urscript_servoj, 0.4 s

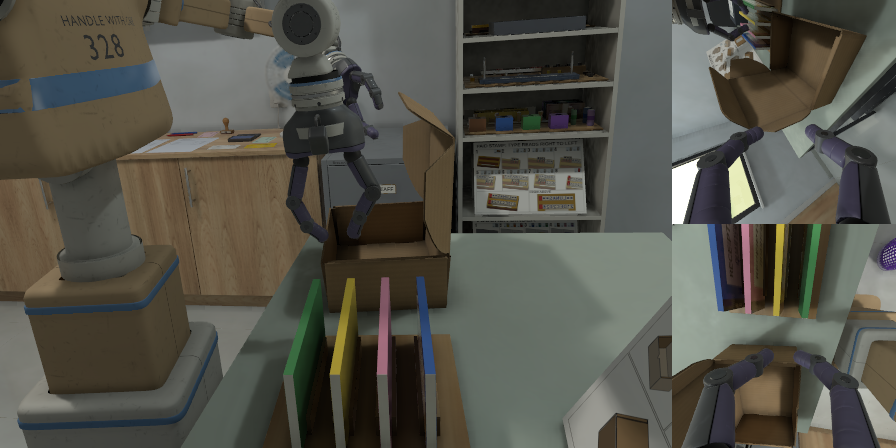R joints 104 19 -112 105 -70 4 -4, 386 -168 941, 6 0 -100, -100 4 -6, 22, tips 0 -20 146, 0 19 146. L joints 71 68 -85 111 -24 10 64, 450 201 1013, 41 -76 -50, -15 49 -86, 48, tips 0 33 146, 0 -32 146. Torso joints 540. Base. Camera 419 -797 1169, -5 94 -33, 100 3 -7
servoj([1.8170, 0.3395, -1.9498, 1.8242, -1.2140, 0.0740, -0.0628]) # right
rq_move(210) # right
set_thumb([0.000, -0.020, 0.146]) # right
set_index([0.000, 0.019, 0.146]) # right
servoj([1.2427, 1.1831, -1.4830, 1.9436, -0.4245, 0.1777, 1.1149]) # left
rq_move(158) # left
set_thumb([0.000, 0.033, 0.146]) # left
set_index([0.000, -0.032, 0.146]) # left
set_torso([0.540])
set_base([0.000, 0.000, 0.0000])

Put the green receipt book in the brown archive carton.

servoj([1.8351, 0.5914, -1.9912, 1.9477, -1.2319, 0.0707, -0.1773]) # right
rq_move(208) # right
set_index([0.000, 0.020, 0.146]) # right
set_index([0.000, -0.031, 0.146]) # left
set_base([0.000, 0.000, -0.0003])
